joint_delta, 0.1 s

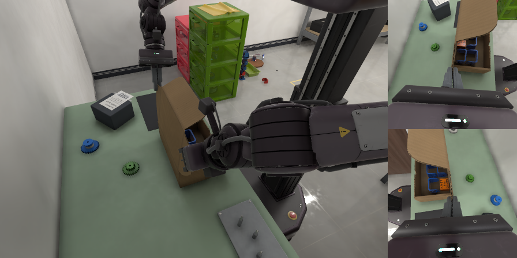R joints 24 51 -40 92 -58 -2 15, 485 -166 990, 19 61 -77, 98 -9 17, 2. L joints 26 48 -40 89 -61 -2 12, 491 161 990, 16 -62 -77, -98 -5 -17, 2. Torso joints 931. Base. Camera 612 465 1396, -28 -67 -69, -93 38 0

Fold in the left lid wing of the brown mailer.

R372534550602634438601498 L374535553605625441606498 B500500500
